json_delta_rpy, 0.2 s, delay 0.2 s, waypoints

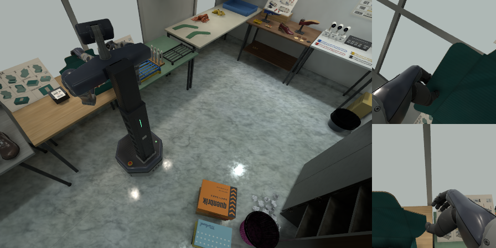R 564 -253 1057, 46 55 -70, 88 -33 33, 45, tips 15 17 124, 21 77 125, 4 77 125, -13 77 121, -27 79 109. L 592 -10 1098, 72 29 -63, -69 21 -69, 0, tips 15 -39 123, 21 -52 124, 4 -54 123, -13 -54 122, -28 -60 109. Base. Camera -930 407 1976, 36 -47 -80, -75 -66 5

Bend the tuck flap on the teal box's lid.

{"right": {"position": {"x": 0.8, "y": -1.0, "z": -0.7}, "rotation": {"roll": 0.1, "pitch": 0.2, "yaw": 0.1}, "thumb": {"thumb_x": 0.1, "thumb_y": -0.2, "thumb_z": 0.0}, "middle": {"middle_x": 0.0, "middle_y": 0.9, "middle_z": 0.0}, "ring": {"ring_x": 0.0, "ring_y": -0.2, "ring_z": 0.0}, "little": {"little_x": -0.1, "little_y": 0.3, "little_z": 0.0}}, "left": {"position": {"x": -31.5, "y": 5.6, "z": -20.0}, "rotation": {"roll": -6.3, "pitch": -24.5, "yaw": 5.3}, "thumb": {"thumb_x": 3.3, "thumb_y": -23.4, "thumb_z": -10.6}, "index": {"index_x": -0.8, "index_y": 10.2, "index_z": -4.1}, "middle": {"middle_x": 0.2, "middle_y": 2.8, "middle_z": -1.2}, "ring": {"ring_x": 0.9, "ring_y": 5.3, "ring_z": -2.4}, "little": {"little_x": 0.7, "little_y": 3.2, "little_z": -0.8}}, "base": {"forward": 0.0, "left": 0.3, "turn_left": 0.0}}
